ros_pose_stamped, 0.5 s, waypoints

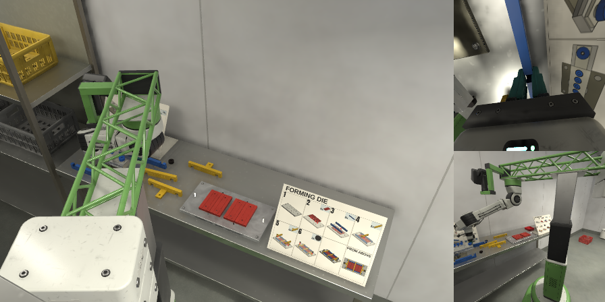R 799 165 30, 0 0 -100, 89 -46 0, 16. Base. Camera -844 -316 1475, 76 1 -65, 0 -100 -1
pose: {position: {x: 0.7994, y: 0.1650, z: 0.0301}, orientation: {x: -0.854, y: -0.520, z: -0.001, w: 0.000}}
gripper: {position: 0.0158}
base: {forward: 0.0000, left: 0.0000, turn_left: 0.000}

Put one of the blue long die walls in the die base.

pose: {position: {x: 0.7980, y: 0.1620, z: 0.0939}, orientation: {x: -0.854, y: -0.520, z: -0.001, w: 0.000}}
gripper: {position: 0.0000}
